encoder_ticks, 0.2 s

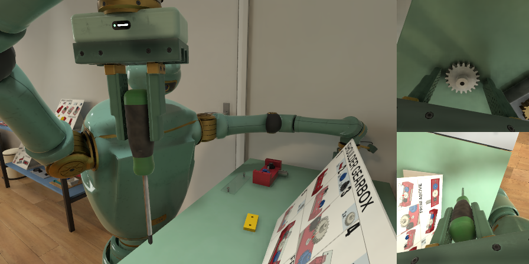R joints 163 27 -119 68 -99 138 -147, 547 -223 347, 0 0 -100, -76 -65 0, 29. L joints 107 71 -87 62 125 -111 -118, 544 599 15, -1 0 -100, 56 -83 -1, 72. Torso joints 147. Base. Camera 783 -334 399, -74 63 -22, 65 76 -2
3904,2357,694,2823,919,3621,370,29,3264,2854,1060,2758,3467,780,705,72,147,0,0,2048

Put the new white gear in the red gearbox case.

3904,2357,694,2822,919,3622,370,20,3263,2855,1060,2759,3467,781,705,32,147,0,0,2048
